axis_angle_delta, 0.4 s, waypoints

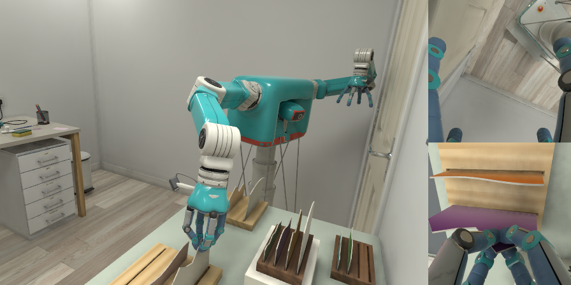R 377 -805 102, 7 -24 -97, 47 86 -18, 1, tips 0 -7 122, 7 0 123, 0 7 123, -7 0 123. L 299 249 320, 0 0 -100, 0 -100 0, 126, tips 0 73 123, 73 0 123, 0 -73 123, -73 0 123. Base. Camera 704 -1128 451, -66 70 -28, 71 70 5

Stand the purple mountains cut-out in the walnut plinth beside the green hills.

right position: 0.0 0.0 2.1; rotation: 0.95 0.18 0.26 0.3; gripper: 0.0; thumb: 0.0 1.5 -0.9; index: -2.2 0.0 -1.6; middle: 0.0 -2.2 -1.7; ring: 2.3 0.0 -1.6
left position: -0.1 0.0 0.0; rotation: 0.98 0.19 0.02 0.1
base: 0.0 0.0 0.0
